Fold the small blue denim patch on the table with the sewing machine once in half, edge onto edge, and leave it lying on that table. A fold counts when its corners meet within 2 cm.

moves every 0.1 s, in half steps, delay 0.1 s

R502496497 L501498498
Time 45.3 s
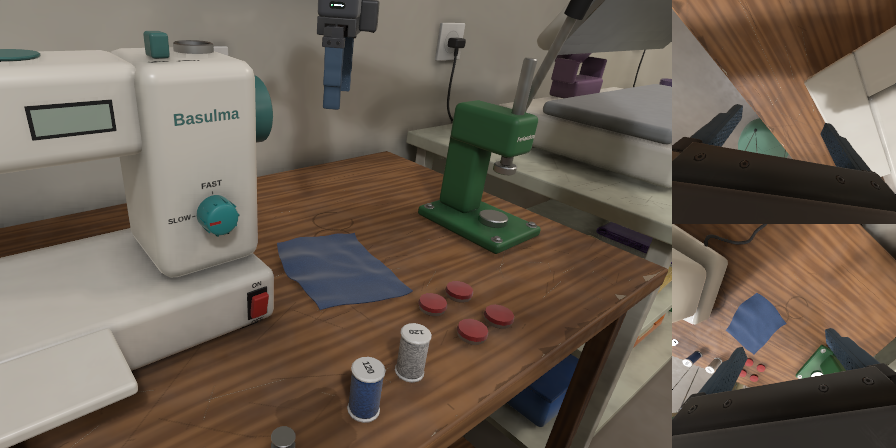C526 R502536414500600500514500599110e627457414 L418558264500600500513500599110e446519141

Re484494501
Re480466490
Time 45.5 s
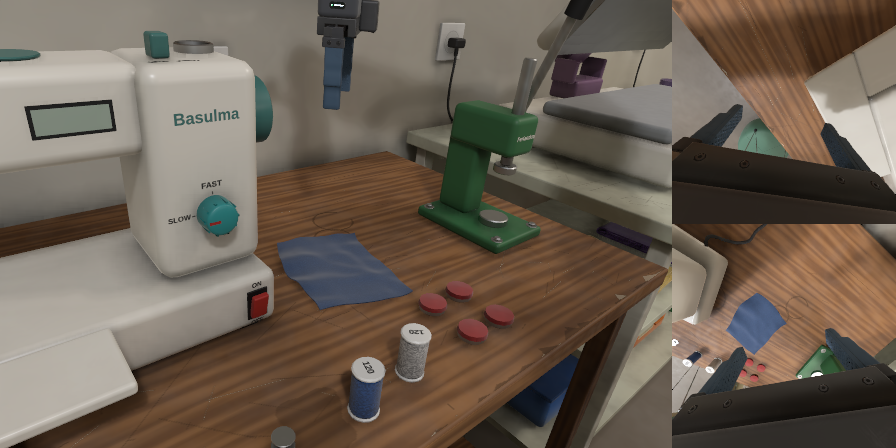C526 R502535413500600500514500599110e627457414 L418558264500600500513500599110e446519141

Re474446481 L502496497
Re469440478
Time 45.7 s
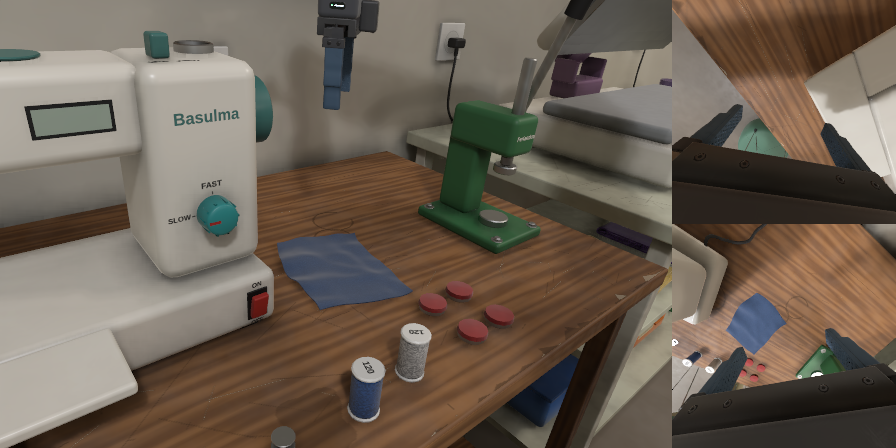C526 R502536414500600500514500599110e627454412 L418558264500600500513500599110e446519141

Re467442477
R503498500e466444476
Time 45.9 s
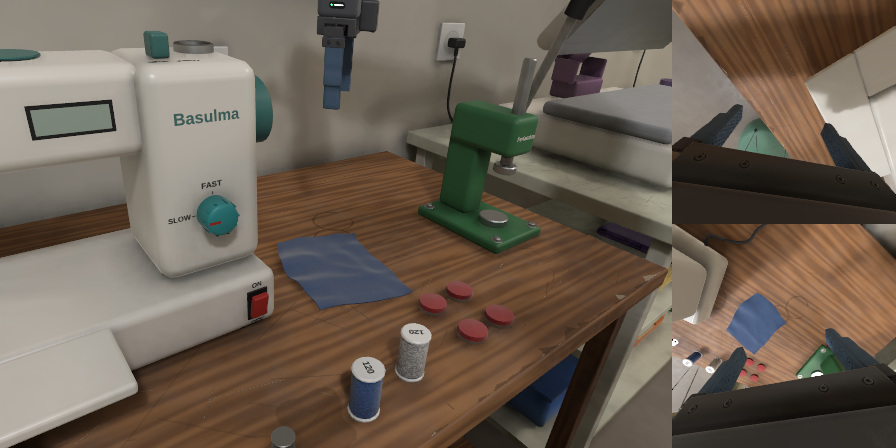C526 R502535413500600500514500599110e625446409 L418558264500600500513500599110e446519141

Re463444473
R503496500e461446472
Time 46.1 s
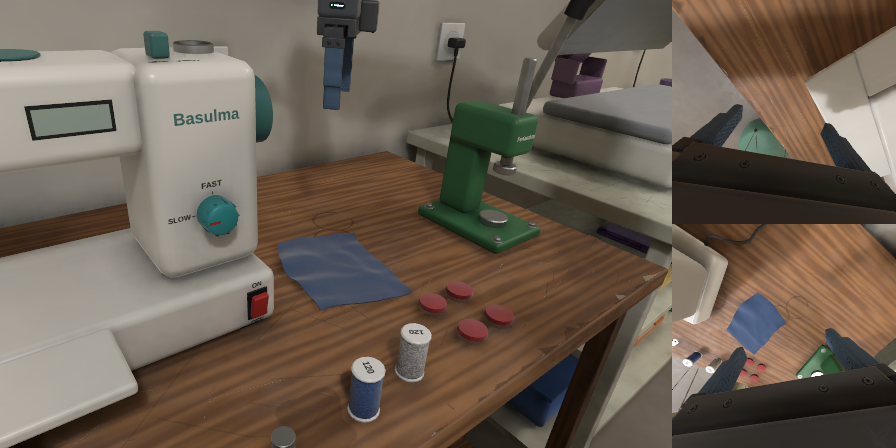C526 R502536414500600500514500599110e623439406 L418558264500600500513500599110e446519141

Re468466482
hold
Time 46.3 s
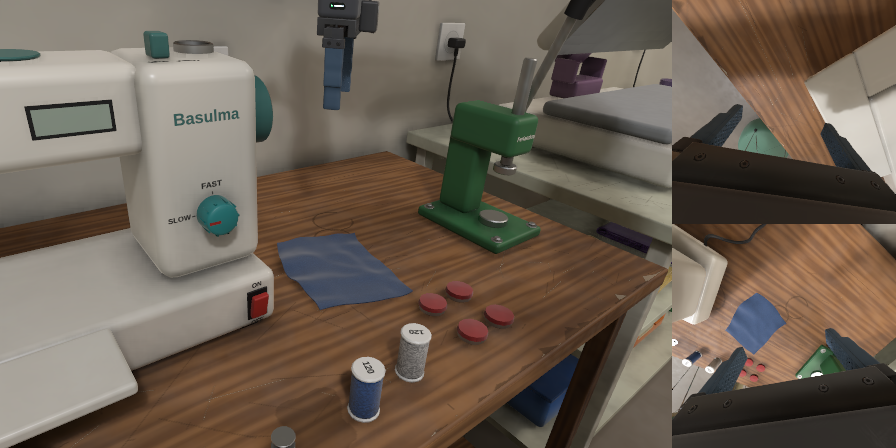C526 R502536414500600500514500599110e620433402 L418558264500600500513500599110e446519141

hold
hold
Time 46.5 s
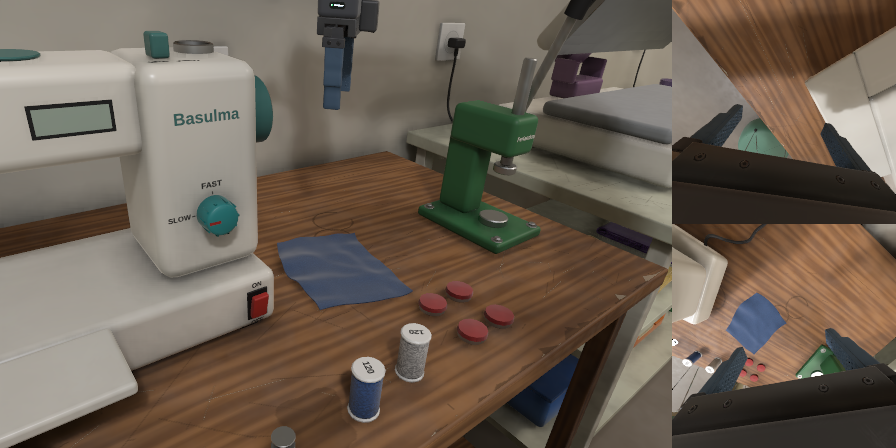C526 R502535414500600500514500599110e619431400 L418558264500600500513500599110e446519141

R505502489500508500500
R506508477500516500500
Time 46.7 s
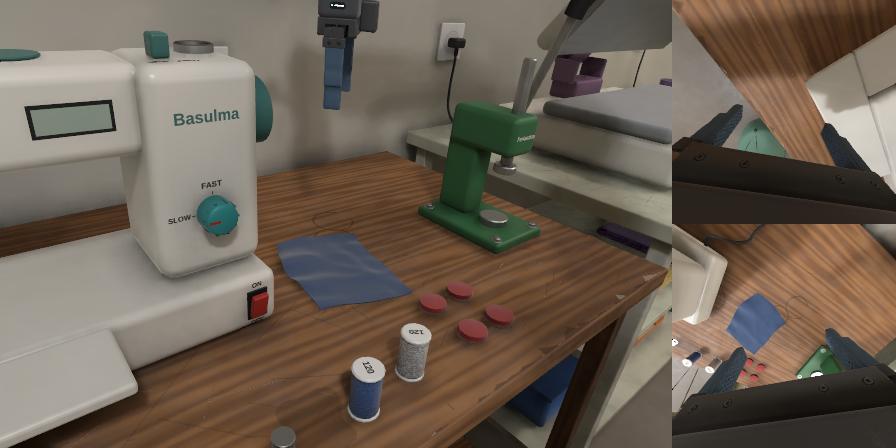C526 R502536414500600500514500599110e619431400 L418558264500600500513500599110e446519142

R510514465500526500500
R513518458502534501500
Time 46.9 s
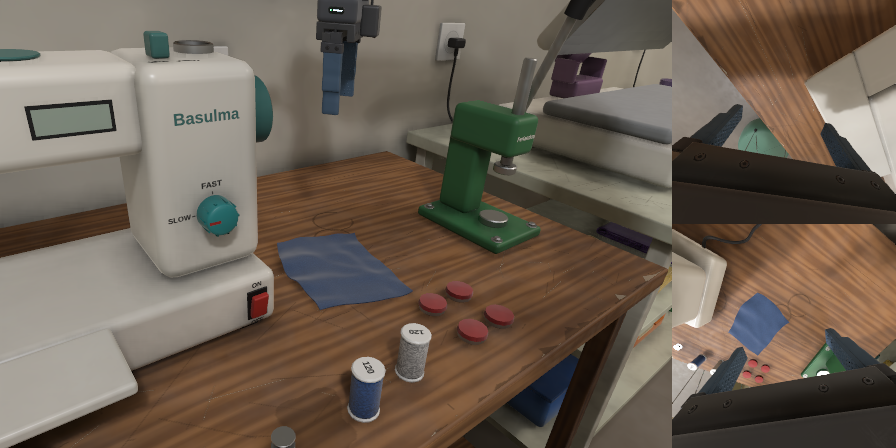C526 R503537411500600500521500598110e619430400 L418558264500600500513500599110e446519141

R515522454502536501500
R515522454500536500500e468474487
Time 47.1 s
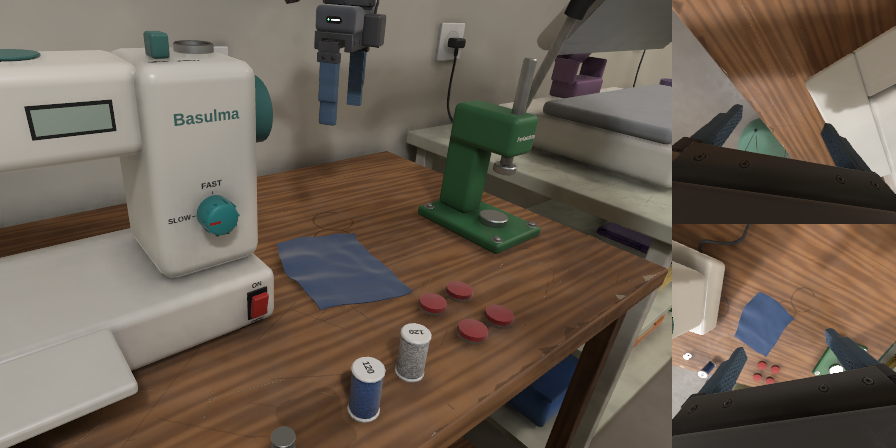C526 R504540407500600500534500594110e618427398 L418558264500600500513500599110e446519141

R514522456500538500500e463472486
R514524453500538500500
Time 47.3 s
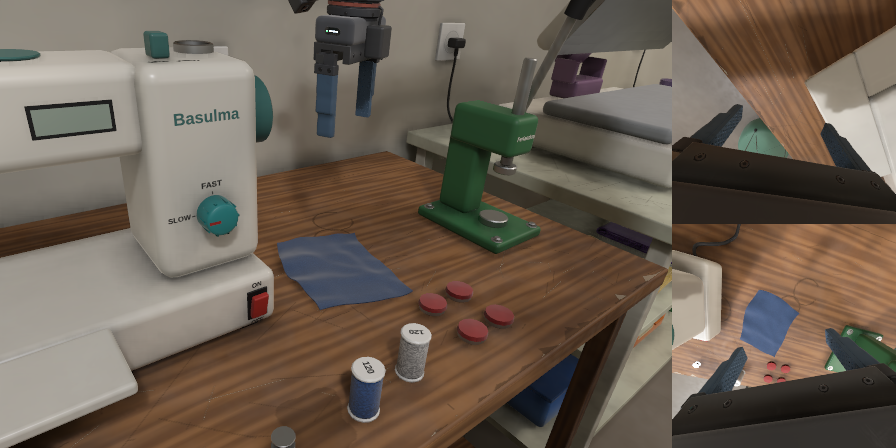C526 R505542402500600500546500589110e616424396 L418558264500600500513500599110e446519141

R514524453500536500500e474496501
R515522454499536502500e485514514
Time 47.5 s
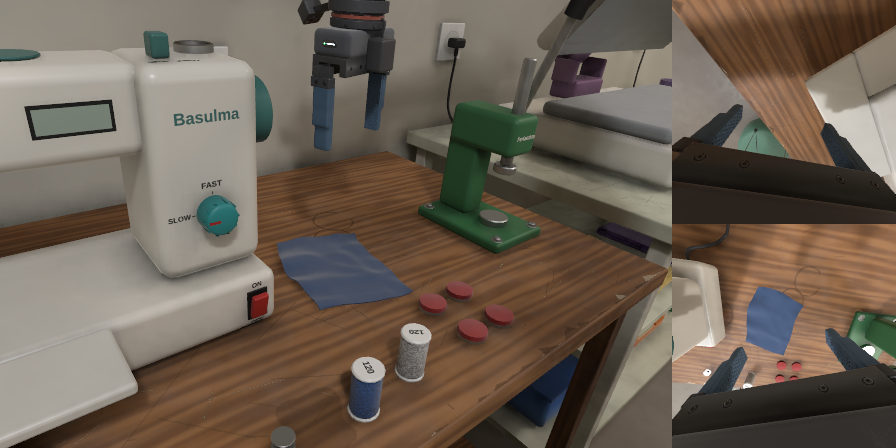C526 R507545397500600501558499582110e614420393 L418558264500600500513500599110e446519142

R514522456499536502500e483510510
R514522456500536500500e479510512
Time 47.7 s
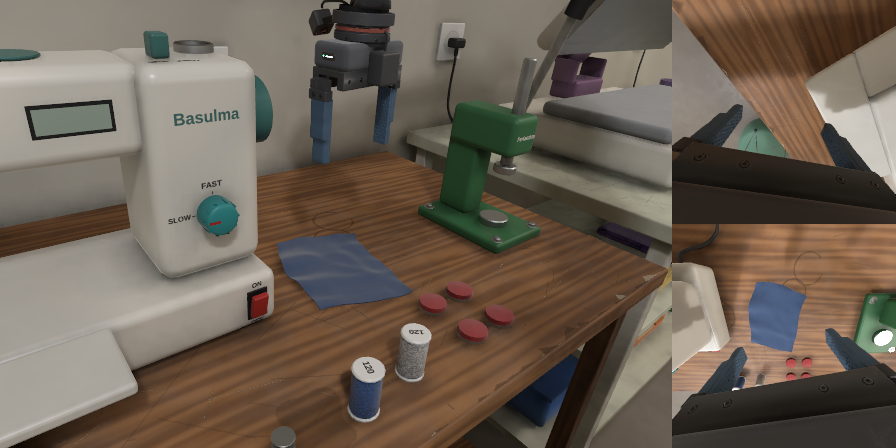C526 R508548393500600500568500573110e613421394 L418558264500600500513500599110e446519142

R514522453500536500500e480516518
R514522453500536500500e476508513
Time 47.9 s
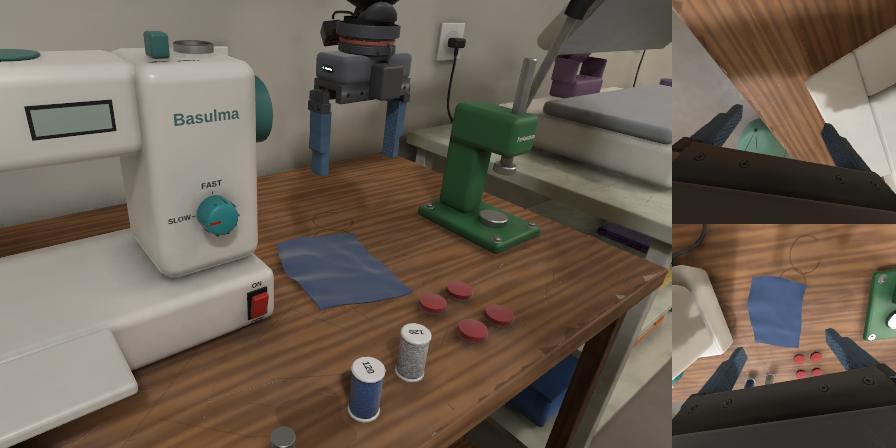C526 R509551388500600500577500563110e612421393 L418558264500600500513500599110e446519142

R513520460500534500500e468496504
R513518465500530500500e474506509
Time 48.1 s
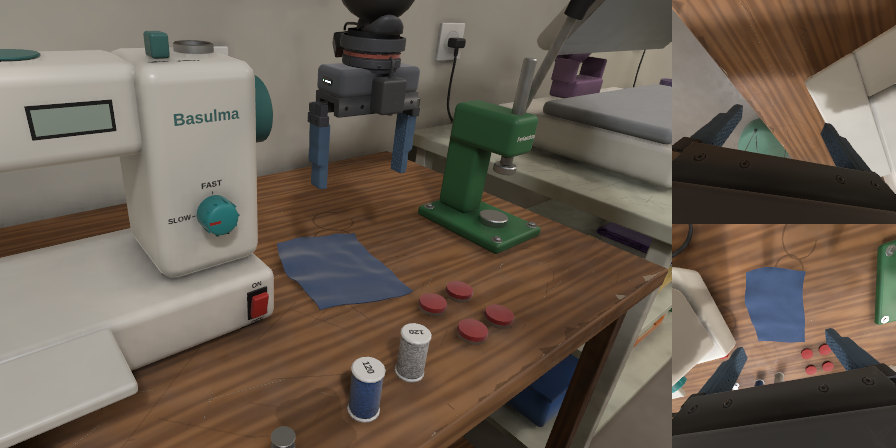C526 R510554384500600500585500553110e612421394 L418558264500600500513500599110e446519142

R511512471500522500500e486520520
R508508479500516500500e491526523
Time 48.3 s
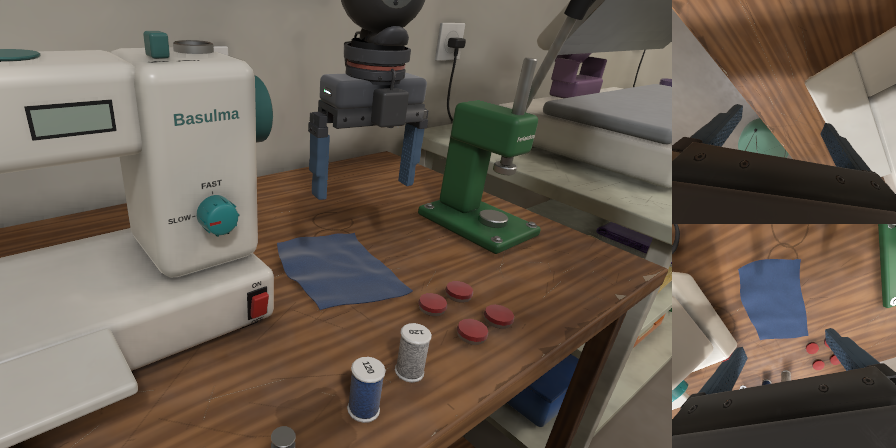C526 R511556380500600500590500544110e610420394 L418558264500600500513500599110e446519142

R505502489
R503500495500502500500
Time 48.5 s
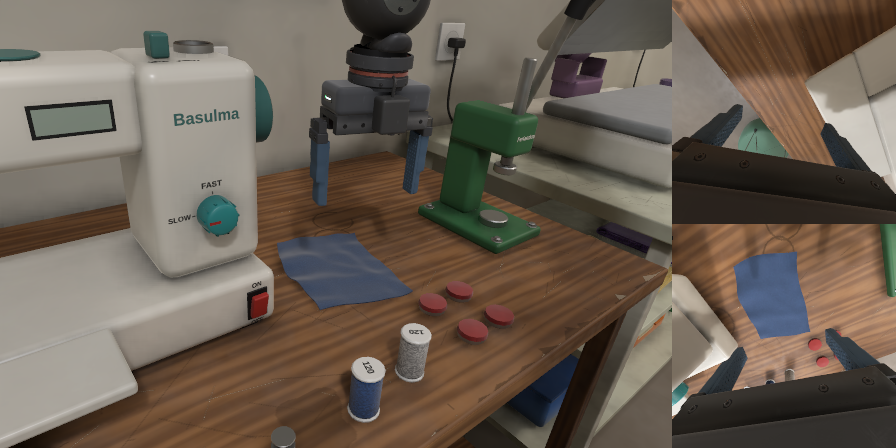C526 R512557379500600500592500539110e610422395 L418558264500600500513500599110e446519142

hold
hold
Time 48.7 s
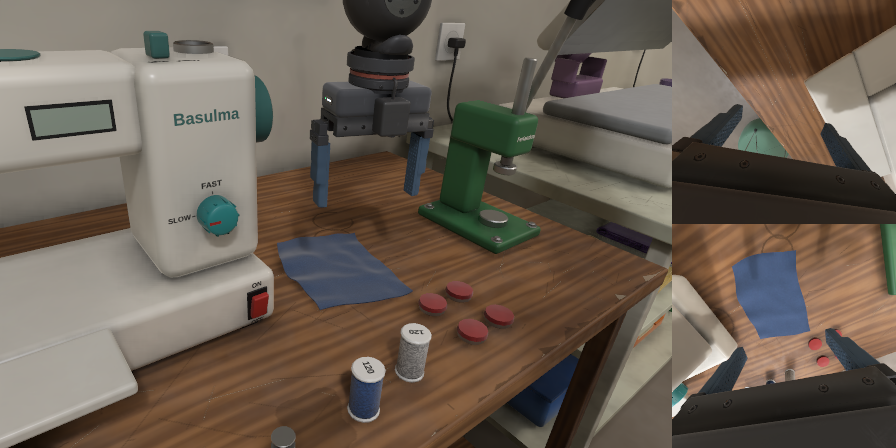C526 R512557379500600500592500539110e610423396 L418558264500600500513500599110e446519142

hold
hold
R504494498
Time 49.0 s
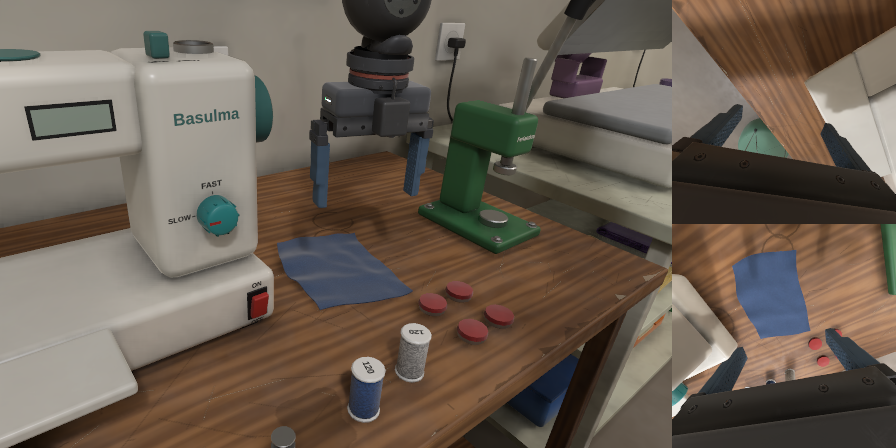C526 R512557379500600500592500539110e610423396 L418558264500600500513500599110e446519142

R504492498
hold
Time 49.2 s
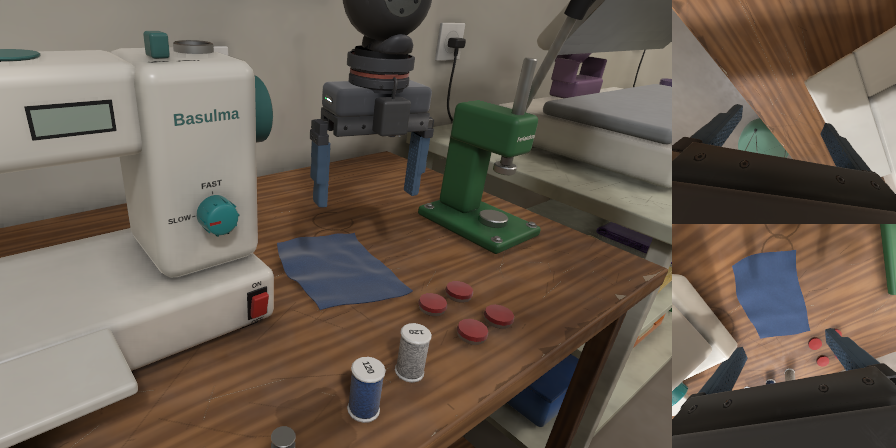C526 R512556379500600500592500539110e610423395 L418558264500600500513500599110e446519142

hold
hold
R497516508500500500476
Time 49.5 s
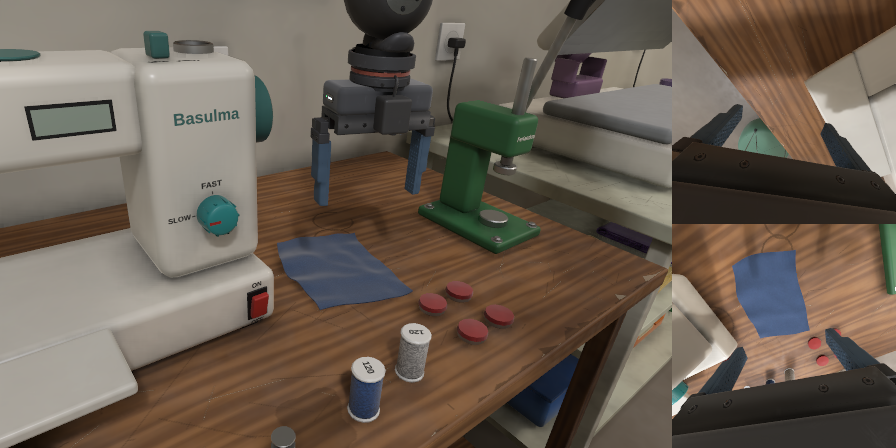C526 R512556379500600500592500539110e611422395 L418558264500600500513500599110e446519142

R493536520500500500460
R491556530500500500460
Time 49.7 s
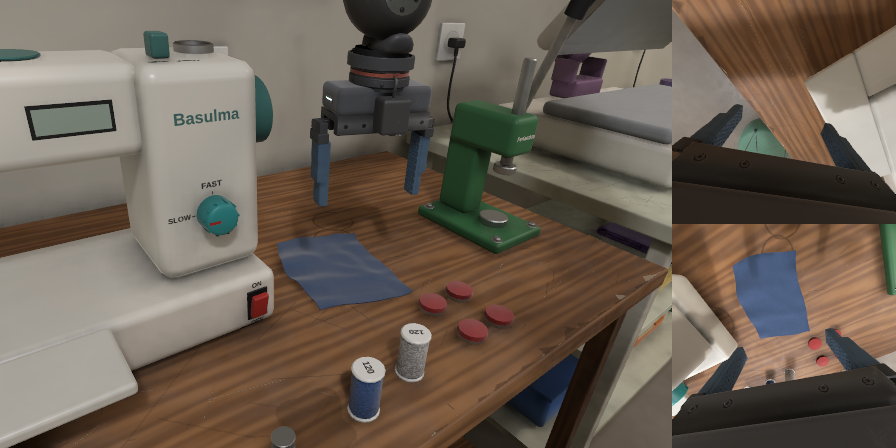C526 R512557379500600500592500539110e610423396 L418558264500600500513500599110e446519142

R488568538502500501460
R489574536502500501460
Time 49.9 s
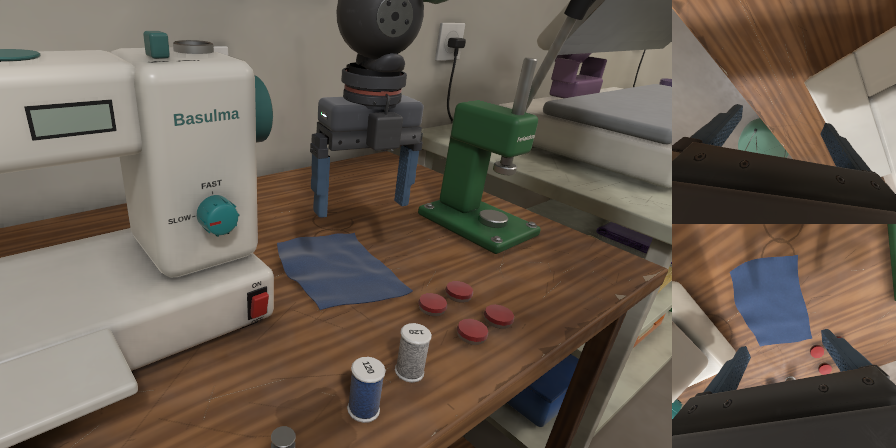C526 R511563382500600500592500539089e607427399 L418558264500600500513500599110e446519142

R490574527499500502468e447554543
R494564518
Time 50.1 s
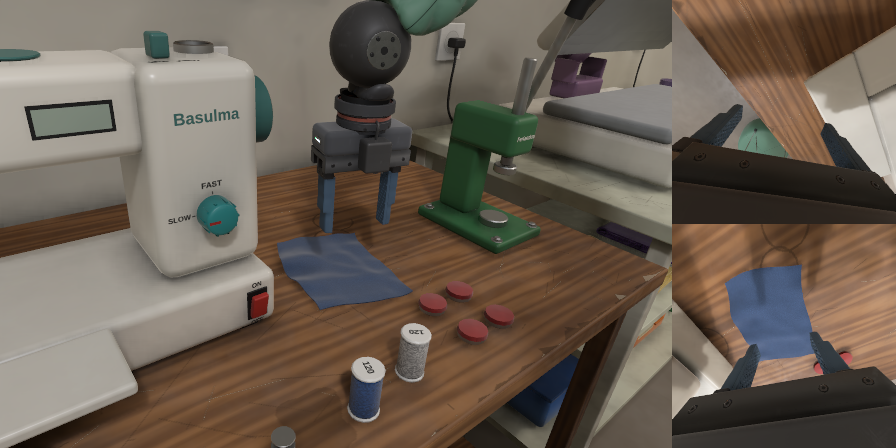C526 R509572387500600500592500539070e602431403 L418558264500600500513500599110e446519142

R499552509
R500538503
